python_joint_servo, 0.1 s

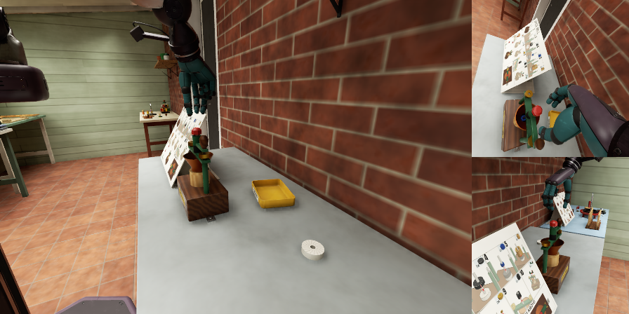R joints 97 68 68 97 145 -43 119, 425 -299 297, -2 0 -100, 85 53 -1, 50, tips 15 15 124, 24 79 126, 6 80 126, -10 40 66, -21 39 60. Torso joints 918. Base. Camera 93 -791 348, 67 68 -31, 71 -71 -2
arm.servo_j([1.687, 1.189, 1.183, 1.691, 2.535, -0.759, 2.077])
arm.gripper.move(0.050)
arm.move_thumb(0.015, 0.015, 0.124)
arm.move_index(0.024, 0.079, 0.126)
arm.move_middle(0.006, 0.080, 0.126)
arm.move_ring(-0.010, 0.040, 0.066)
arm.move_little(-0.021, 0.039, 0.060)
torso.move(0.918)
base.move(0.000, 0.000, 0.000)

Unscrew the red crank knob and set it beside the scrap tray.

arm.servo_j([1.555, 0.884, 0.907, 1.932, 2.570, -0.221, 2.650])
arm.gripper.move(0.044)
arm.move_thumb(0.015, 0.016, 0.124)
arm.move_middle(0.006, 0.079, 0.126)
arm.move_ring(-0.011, 0.040, 0.066)
arm.move_little(-0.021, 0.039, 0.059)
